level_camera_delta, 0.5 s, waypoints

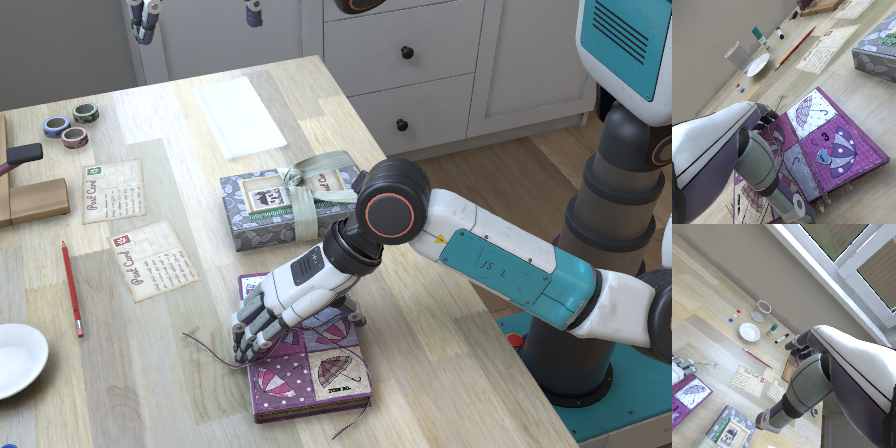R -140 370 710, 0 100 0, -94 0 -34, 93, tips 15 -10 122, 21 103 119, 4 105 123, -13 105 119, -28 101 98. L -44 691 575, 2 100 1, 98 -2 21, 93, tips 13 24 116, 22 -116 111, 4 -118 115, -13 -118 113, -29 -107 94. Camera 708, 0 67 74, 100 0 0

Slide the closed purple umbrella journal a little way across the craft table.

R500500500 L497501511500485500500t502489504i500506502m500503501r500505503l500500501
